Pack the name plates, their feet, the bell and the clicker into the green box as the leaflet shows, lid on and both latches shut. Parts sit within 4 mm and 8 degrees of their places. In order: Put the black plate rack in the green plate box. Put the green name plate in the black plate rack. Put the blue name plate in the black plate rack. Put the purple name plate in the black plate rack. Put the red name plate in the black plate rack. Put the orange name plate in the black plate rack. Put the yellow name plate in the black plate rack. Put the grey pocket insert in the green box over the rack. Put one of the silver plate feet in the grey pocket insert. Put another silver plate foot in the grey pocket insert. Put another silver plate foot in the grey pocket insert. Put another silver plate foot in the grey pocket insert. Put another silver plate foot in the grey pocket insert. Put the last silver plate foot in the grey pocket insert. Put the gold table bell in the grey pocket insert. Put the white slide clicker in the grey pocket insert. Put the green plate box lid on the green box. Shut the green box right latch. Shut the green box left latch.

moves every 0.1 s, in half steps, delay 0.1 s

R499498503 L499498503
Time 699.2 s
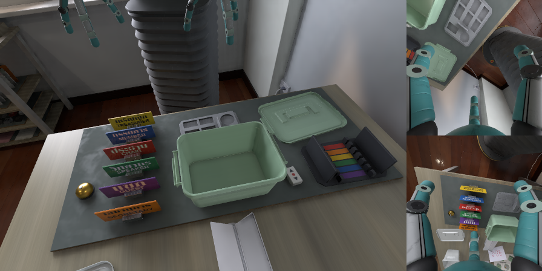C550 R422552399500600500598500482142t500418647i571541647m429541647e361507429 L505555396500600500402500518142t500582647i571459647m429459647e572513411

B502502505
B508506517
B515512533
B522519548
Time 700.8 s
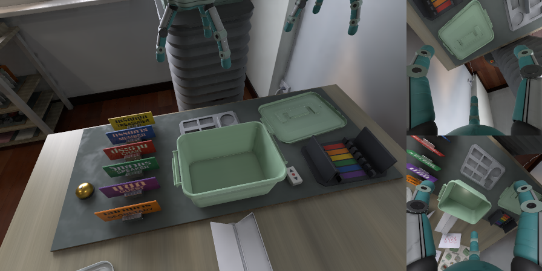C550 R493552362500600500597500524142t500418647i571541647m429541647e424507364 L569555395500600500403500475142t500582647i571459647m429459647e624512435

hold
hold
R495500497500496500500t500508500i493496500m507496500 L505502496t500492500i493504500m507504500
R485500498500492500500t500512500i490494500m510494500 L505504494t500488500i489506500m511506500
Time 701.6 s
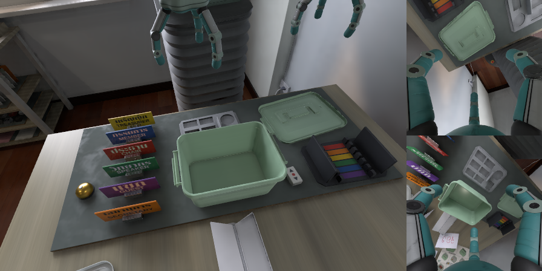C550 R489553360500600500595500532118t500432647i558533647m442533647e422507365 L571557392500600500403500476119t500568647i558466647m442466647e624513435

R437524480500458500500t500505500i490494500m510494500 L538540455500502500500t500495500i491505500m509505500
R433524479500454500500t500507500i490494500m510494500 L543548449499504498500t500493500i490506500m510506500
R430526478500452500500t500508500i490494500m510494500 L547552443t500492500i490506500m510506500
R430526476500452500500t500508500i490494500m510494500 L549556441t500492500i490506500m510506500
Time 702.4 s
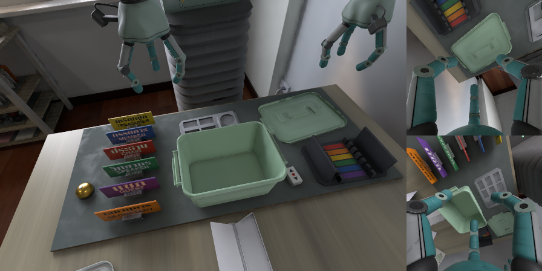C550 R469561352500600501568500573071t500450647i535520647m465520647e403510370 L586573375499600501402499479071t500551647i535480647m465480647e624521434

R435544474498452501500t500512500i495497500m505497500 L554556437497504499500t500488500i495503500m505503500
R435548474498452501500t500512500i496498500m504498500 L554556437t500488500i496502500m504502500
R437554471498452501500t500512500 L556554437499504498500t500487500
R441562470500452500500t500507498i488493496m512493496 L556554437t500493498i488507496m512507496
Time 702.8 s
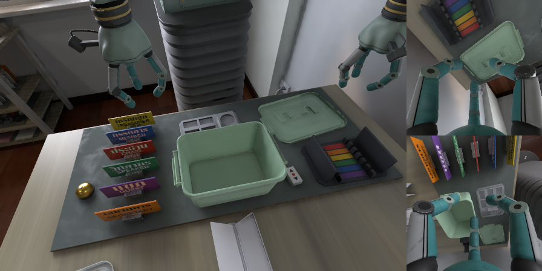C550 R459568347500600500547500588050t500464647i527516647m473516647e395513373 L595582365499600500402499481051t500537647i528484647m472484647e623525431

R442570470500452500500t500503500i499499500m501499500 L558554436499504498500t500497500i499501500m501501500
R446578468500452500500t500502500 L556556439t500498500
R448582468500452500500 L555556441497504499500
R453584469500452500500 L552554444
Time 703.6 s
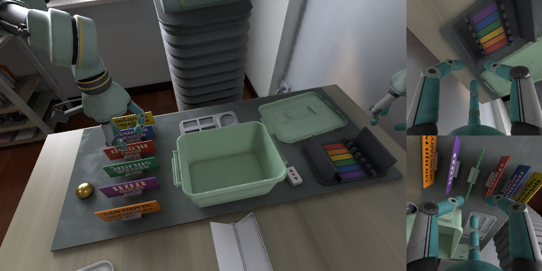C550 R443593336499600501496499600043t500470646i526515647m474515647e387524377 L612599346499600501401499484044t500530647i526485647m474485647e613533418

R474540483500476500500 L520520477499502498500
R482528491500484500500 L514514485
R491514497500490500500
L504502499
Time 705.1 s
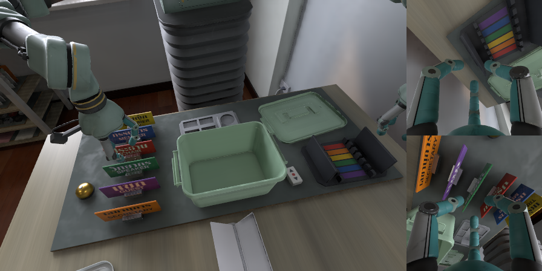C550 R439600333500600500481500598043t500470646i526515647m474515647e386528377 L616603342500600500401500485044t500530647i526485647m474485647e608535412

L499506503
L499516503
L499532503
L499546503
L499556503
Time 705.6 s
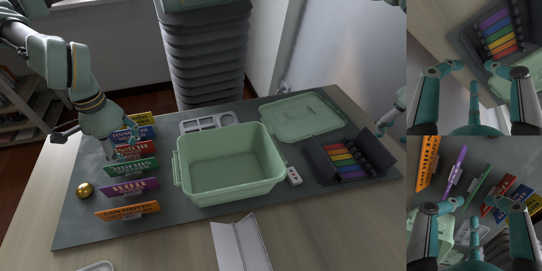C550 R439600333500600500482500598043t500470646i526515647m474515647e386528377 L616606342500600500401500485044t500530647i526485647m474485647e607537412

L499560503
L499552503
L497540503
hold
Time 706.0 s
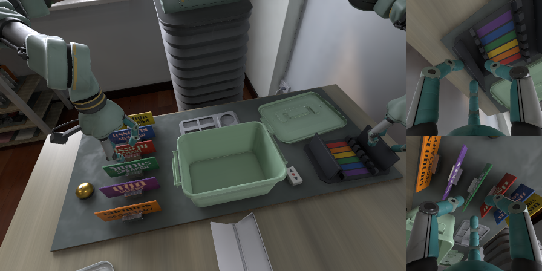C550 R439600333500600500481500598043t500470646i526515647m474515647e386528377 L616615342500600500401500485044t500530647i526484647m474484647e605542411

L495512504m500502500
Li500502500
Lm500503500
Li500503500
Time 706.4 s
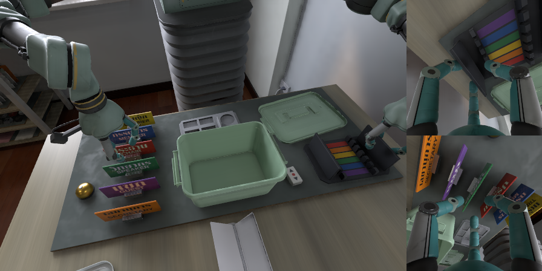C550 R439600333500600500481500598043t500470646i526515647m474515647e386528377 L616618342500600500401500485045t500530647i526484647m474483647e604544410

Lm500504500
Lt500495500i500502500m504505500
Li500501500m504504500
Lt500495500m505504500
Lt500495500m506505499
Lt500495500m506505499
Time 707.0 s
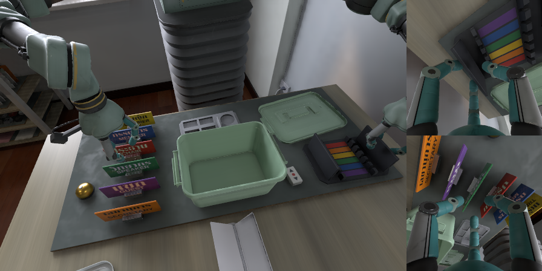C550 R439600333500600500482500598043t500470646i526515647m474515647e386528377 L615618342500600500401500485039t500525647i526484647m477486647e604544410

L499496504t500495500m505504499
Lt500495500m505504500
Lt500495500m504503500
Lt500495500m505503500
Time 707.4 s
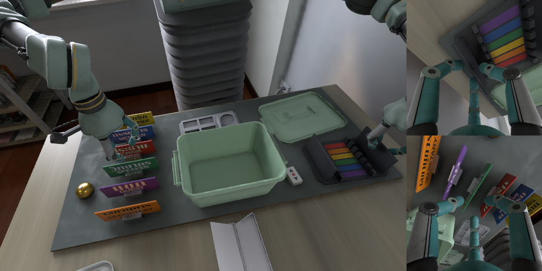C550 R439600333500600500482500598043t500470646i526515647m474515647e386528377 L615618342500600500401500485030t500518647i526485647m482489647e604544410

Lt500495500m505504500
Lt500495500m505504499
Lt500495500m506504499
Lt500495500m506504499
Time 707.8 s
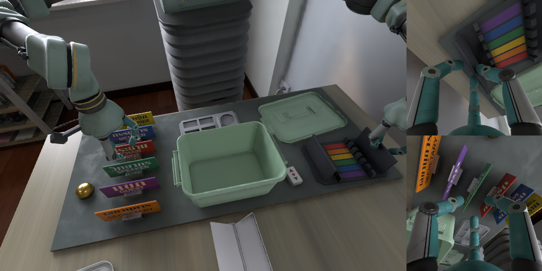C550 R439600333500600500481500598043t500470646i526515647m474515647e386528377 L615618342500600500401500485023t500513647i526485647m487492647e604544410

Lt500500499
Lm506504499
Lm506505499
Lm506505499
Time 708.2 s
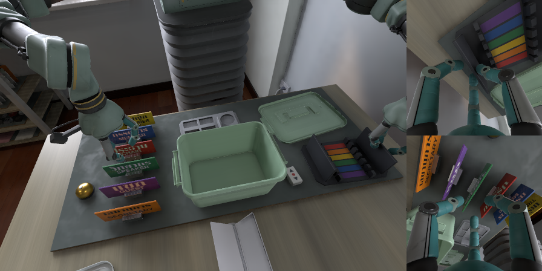C550 R439600333500600500482500598043t500470646i526515647m474515647e386528377 L616618342500600500401500485020t500513647i526485647m491493648e604544410

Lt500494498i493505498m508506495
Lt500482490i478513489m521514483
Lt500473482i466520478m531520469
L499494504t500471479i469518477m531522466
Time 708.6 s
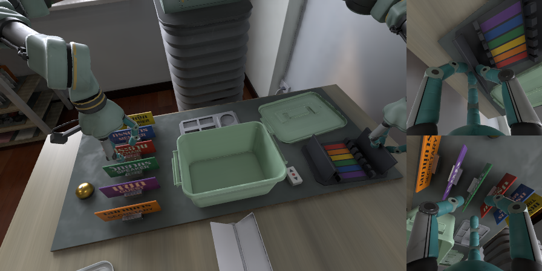C550 R439600333500600500482500598043t500470646i526515647m474515647e386528377 L615618342500600500401500485006t500510645i514492642m499494644e604544410

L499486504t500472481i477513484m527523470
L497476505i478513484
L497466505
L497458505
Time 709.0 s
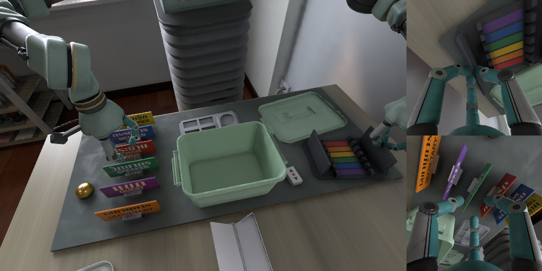C550 R439600333500600500481500598043t500470646i526515647m474515647e386528377 L615616342500600500401500485003t500509645i511494641m501493643e605543411

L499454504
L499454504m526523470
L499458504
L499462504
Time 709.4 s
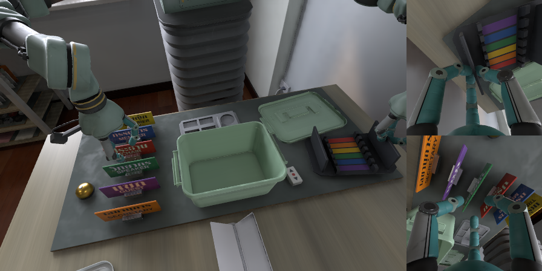C550 R439600333500600500482500598043t500470646i526515647m474515647e386528377 L615610342500600500401500485004t500509645i512494641m502493643e607540412

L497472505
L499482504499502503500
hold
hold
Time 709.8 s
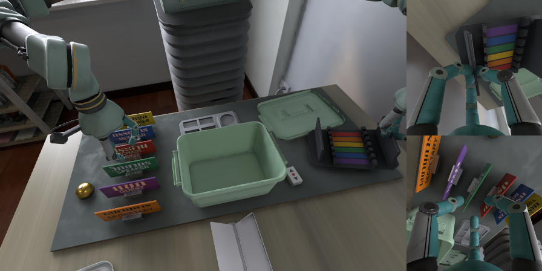C550 R439600333500600500482500598043t500470646i526515647m474515647e386528377 L615606342500600500401500485004t500509645i513496641m504493643e607537412

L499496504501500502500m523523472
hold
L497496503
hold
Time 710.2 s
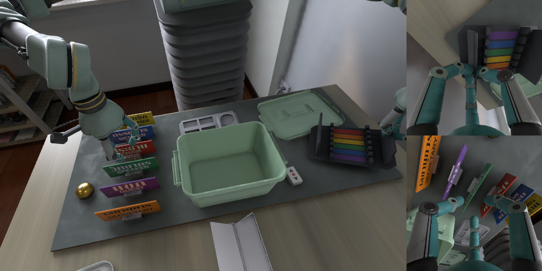C550 R439600333500600500482500598043t500470646i526515647m474515647e386528377 L616606342499600500401499485004t500509645i513497641m504493642e608537412

L497492503
L499482503
L499470503
L499458504t500473480
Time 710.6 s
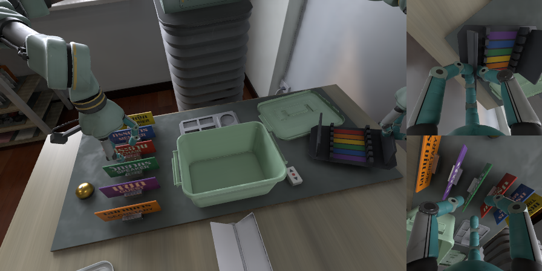C550 R439600333500600500482500598043t500470646i526515647m474515647e386528377 L615605342499600500401499485005t500509645i513497641m505493642e607537412

L499452504
L499446504
L499450504m521523473
L499454504
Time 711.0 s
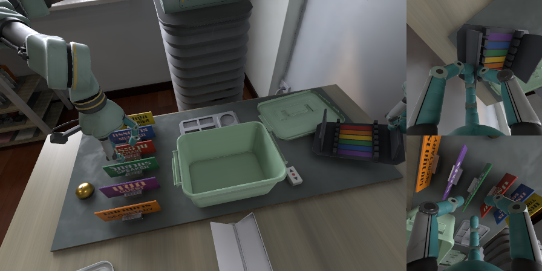C550 R439600333500600500481500598043t500470646i526515647m474515647e386528377 L615599342500600500401500485005t500509645i514498640m505493642e608533412

L499466504m521524474
hold
hold
hold
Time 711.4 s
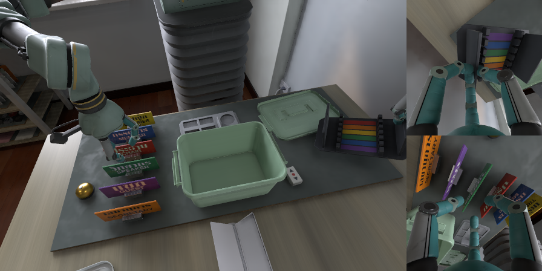C550 R439600333500600500482500598043t500470646i526515647m474515647e386528377 L615594342500600500401500485005t500509645i514498640m505493642e609530413

Lt500472479
hold
L497494503
L495486504500496500500
L495476504500494500500m520524474
L492458507500488500500
L490442507501482502500e497480499
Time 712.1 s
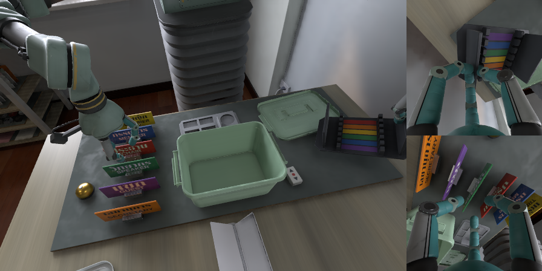C550 R439600333500600500481500598043t500470646i526515647m474515647e386528377 L615593342500600500401500484005t500509645i514498640m505493642e609529413

L486426509499478503500t501472479
L484416509499474503500t501472479m520525474
L478418509500472500500t501472479
L471420507500472500500t501472479
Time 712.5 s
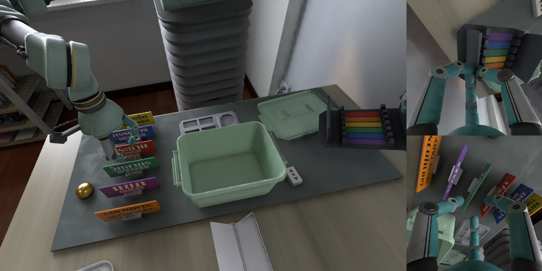C550 R439600333500600500482500598043t500470646i526515647m474515647e386526377 L613583342499600499404499474005t500509645i514498640m505493642e610525414

L461426504500472500500t501472479m519525474
L453434502501472502500t501472479
L437444501501476502500t501472479
L424456498501480502500t501472479
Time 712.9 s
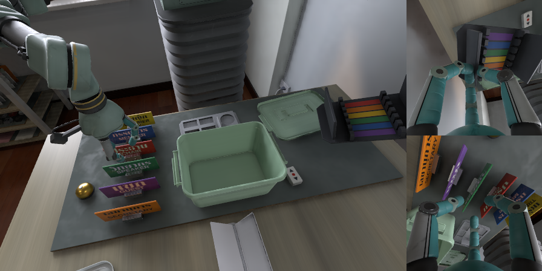C550 R439600333500600500482500598043t500470646i526515647m474515647e386526377 L608572343500600499409500459005t500509645i514498640m505493642e609518414

L413468496498484501500t501472479
L408480493498488501500t501472479
L405488492500488500500t501472479
L403494492501490502500t501472479
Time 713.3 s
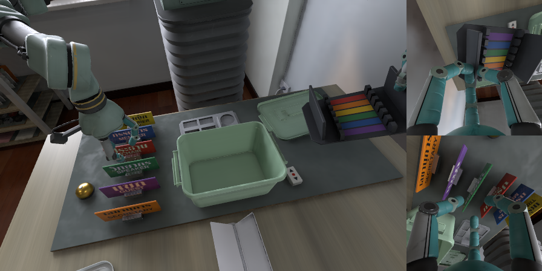C550 R439600333500600500482500598043t500470646i526515647m474515647e386526377 L596566341500600499413499450005t500509645i514498640m505493642e607516412

L404496494501490502500t501472479
L405496496499490503500t501472479
L405496496499490503500t501472479m519526474
L405496496499490503500t501472479
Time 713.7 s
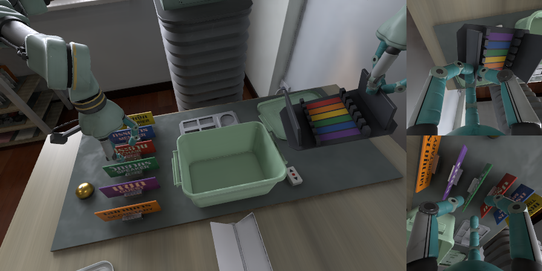C550 R439600333500600500481500598043t500470646i526515647m474515647e386526377 L581566339500600499416499445005t500509645i514498640m505493642e602516407

L402498495499490503500t501472479
L402498495499490503500t501472479m518526475
L402498495500490500500t501472479
L404498494500490500500t501472479e436512463
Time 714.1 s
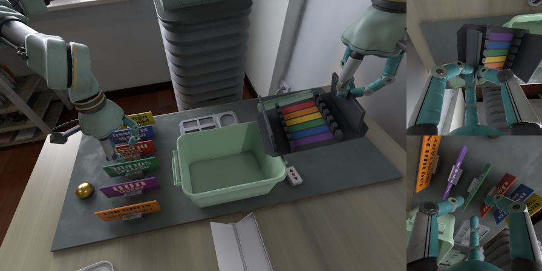C550 R439600333500600500481500598043t500470646i526515647m474515647e386526377 L565566338500600498420499441005t500509645i514498640m506493642e595516403

L404498494500490500500t501472479
L404498494499490503500t501472479
L404496494499490503500t501472479
L405496496499490503500t501472479
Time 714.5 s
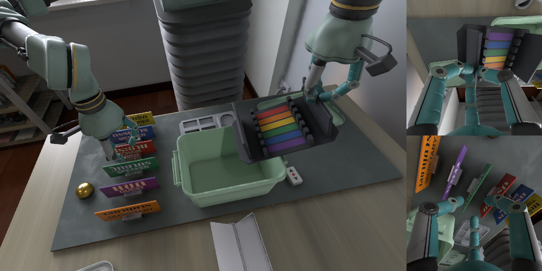C550 R439600333500600501482499598043t500470646i526515647m474515647e386527377 L550567336500600499423499436005t500509645i514498640m506493642e586518397

L405498496498488501500t501472479
L404498494498488501500t501472479
L412498494498490501500t501472479m517527475
L422498493499492503500t501472478
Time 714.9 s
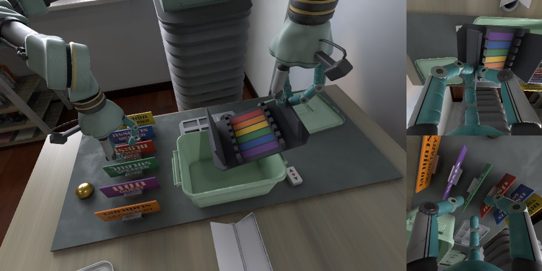C550 R439600333500600500482500598043t500470646i526515647m474515647e386527377 L535567334500600498427499432005t500509645i514498640m506493642e575518393

L440498496499494503500t502471478
L458498498t502471478
L475496501t502471478
Lt502471478
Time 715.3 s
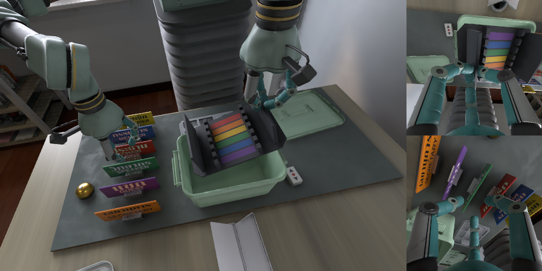C550 R439600333500600500482500598043t500470646i526515647m474515647e386527377 L523567333500600498430499429005t500509645i514498640m505493642e566518390

Lt502471478
L499496504t502471478
Lt502471478
Lt502471478
L501500504500498500500t502471478
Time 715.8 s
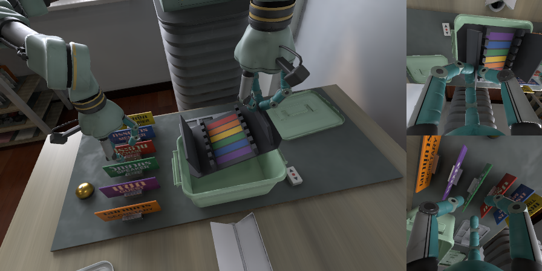C550 R439600333500600500481500598043t500470646i526515647m474515647e386527377 L522567332500600498430498429005t500509645i514498640m505493642e565518390

L503508503t502471478m516527476
L503522503t502471478
L501538504t502471478
L499550504t502471478
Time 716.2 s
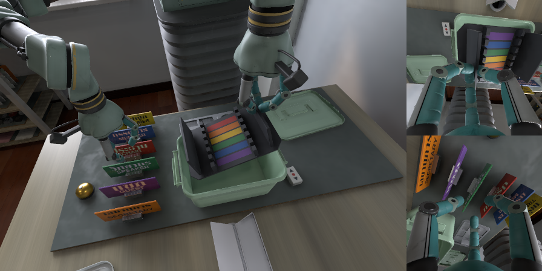C550 R439600333500600500482500598043t500470646i526515647m474515647e386527377 L522569332500600498431499428005t500509645i514498640m505494642e565519389

L499556504t502471478
L497560505t502471478
L499562504t502471478
L499564504t502471478
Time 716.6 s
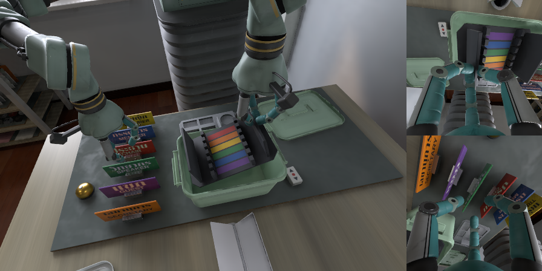C550 R439600333500600500482500598043t500470646i526515647m474515647e386527377 L522579332500600498431499428005t500509645i514498640m505494642e565524389

L501562504499502503500t502471478
L501562504t502471478m515528477
L503562503t502471478
L503562503t502471478
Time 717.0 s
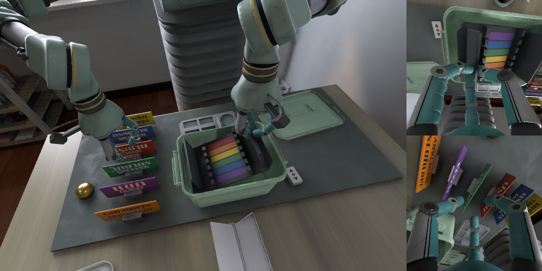C550 R439600333500600500482500598043t500470646i526515647m474515647e386527377 L521589332500600498430499428005t500509645i514498640m505494642e566531389

L503562503t502471478
L503556503500500500500t502471478
L503548503t502471478
L503536503499500496500t502471477
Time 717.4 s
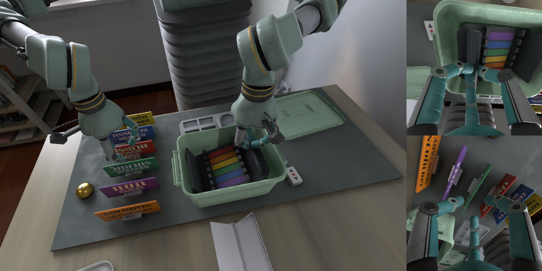C550 R439600333500600500482500598043t500470646i526515647m474515647e386527377 L522600332500600498430499429005t500509645i514498640m505494642e565538390

L504524505500500494500t502471478
L506516505500500492500t502471478
L506512505501500491500t502471478m514528478
L508510506501500491500t502471478e479512498
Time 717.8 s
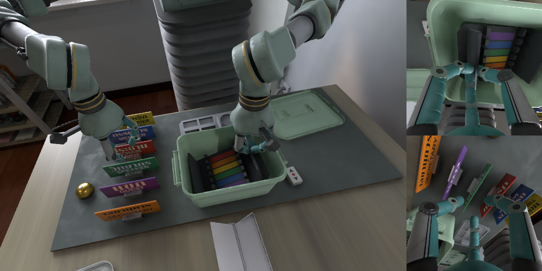C550 R439600333500600500482500598043t500470646i526515647m474515647e386527377 L522604333504600499430502429005t500509645i514498640m505494642e564541390

L508512506501500491500t502471478
L508512506501500491500t502471477
L508512504501500489500t502471477
L508510504501500489500t502471478
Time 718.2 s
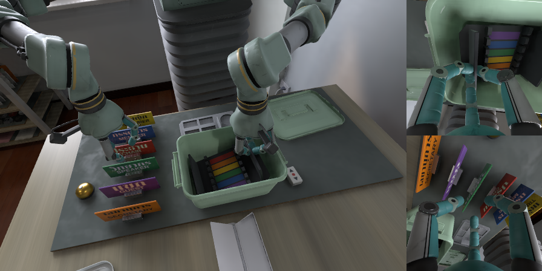C550 R439600333500600500482500598043t500470646i526515647m474515647e386527377 L523607333508600500430506429004t500509645i514498641m505494642e562542389

L508510504500498487500t502471478
L509510503500498487500t502471478
L508510504500498487500t502471478i475509483m515528477
L509508503500498487500t502471478
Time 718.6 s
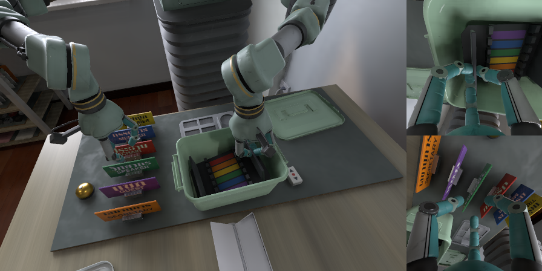C550 R439600333500600500482500598043t500470646i526515647m474515647e386527377 L524609333514599501430511429004t500509645i514498641m505493642e559542389

L508508504500498487500t502471478
L508508504501498489500t502471478
L506508505501498489500t502471478
L506508505501498489500t502472479
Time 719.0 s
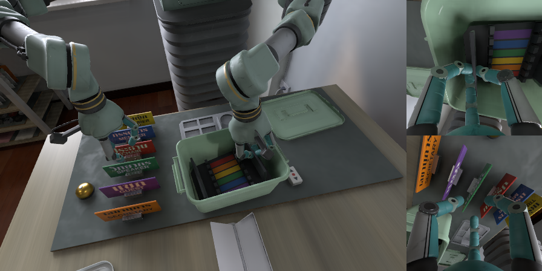C550 R439600333500600500482500598043t500470646i526515647m474515647e386527377 L526610333520598502431515429005t500509645i514498641m505493642e556542389

L504508505501498489500t502472479
L504508505501500489500t502472479
L503508503501500489500t502472479
L505508503t503472479
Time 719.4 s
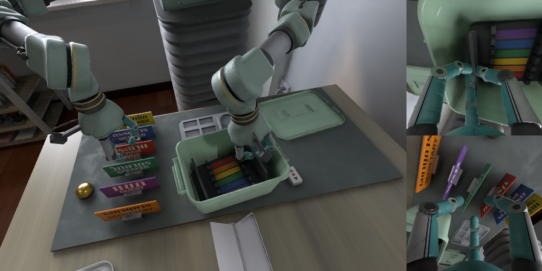C550 R439600333500600500482500598043t500470646i526515647m474515647e386527377 L526612334524597503432519429005t500509645i514497641m505493643e554542388

L505508503500498492500t503472478m515529476
L506506505500498492500t503472479
Lt503472479
Lt503472479
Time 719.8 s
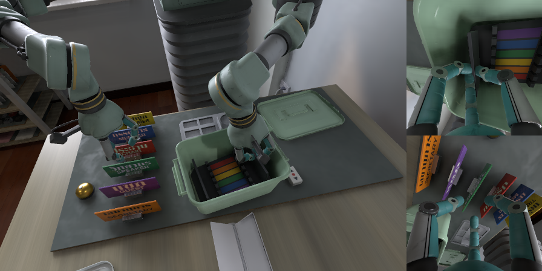C550 R439600333500600500482500598043t500470646i526515647m474515647e386527377 L527613334528596503432522430005t500508645i514497641m505493643e552543388

Lt503472479m515530476
Lt503472479
Lt503472479
Lt503472479
L501498504499500498500t503472479
L502498506499502498500t503472479
L502498506499504498500t503472479
L504498505499506496500t503472479
